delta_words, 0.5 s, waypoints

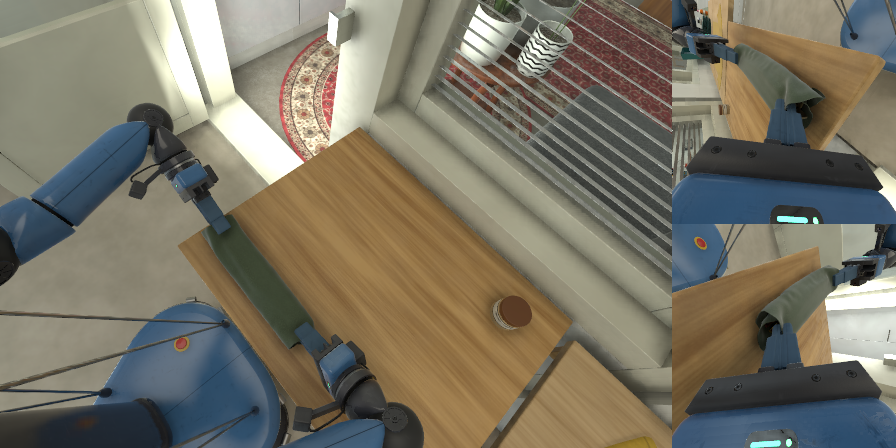R 5 636 87, -55 54 64, -26 -84 48, 2. L -171 632 291, 54 54 -64, -44 83 33, 3. Base. Camera 679, 9 90 43, 100 -9 0

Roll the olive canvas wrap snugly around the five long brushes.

R left 4 up 9 near 3 tipnear 1 cw 1 tipleft 2 open 1 L left 5 up 7 near 2 tipnear 1 ccw 2 tipleft 2 close 1
